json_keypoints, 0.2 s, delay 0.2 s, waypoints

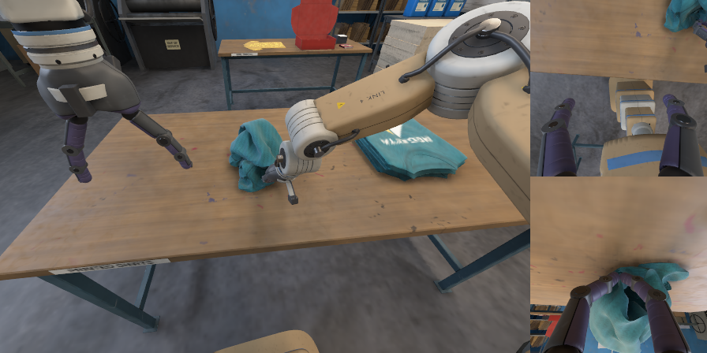R 536 -145 29, 59 2 -81, -4 100 0, 0, tips 0 -6 147, 0 9 148. L 389 127 250, 0 0 -100, 0 -100 0, 126, tips 0 75 146, 0 -74 147. Base. Head -13 43. Camera 116 -18 453, 71 -16 -69, -22 -98 0
{"right": {"points": [465.7, -147.6, 125.4, 536.8, -155.3, 28.5, 536.1, -135.3, 28.5], "thumb": [0.0, -6.3, 147.3], "index": [0.0, 8.8, 148.0]}, "left": {"points": [389.5, 127.1, 370.2, 389.2, 54.3, 250.1, 389.3, 200.4, 250.3], "thumb": [0.0, 74.6, 146.0], "index": [0.0, -74.1, 146.5]}, "base": [0.0, 0.0, 0.000], "head": [-0.222, 0.753]}

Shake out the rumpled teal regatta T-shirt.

{"right": {"points": [455.9, -145.4, 155.4, 527.1, -153.1, 58.5, 526.4, -133.1, 58.5], "thumb": [0.0, 21.6, 130.4], "index": [0.0, -30.0, 122.2]}, "left": {"points": [389.4, 127.0, 370.2, 389.3, 54.1, 250.1, 389.3, 200.2, 250.3]}}
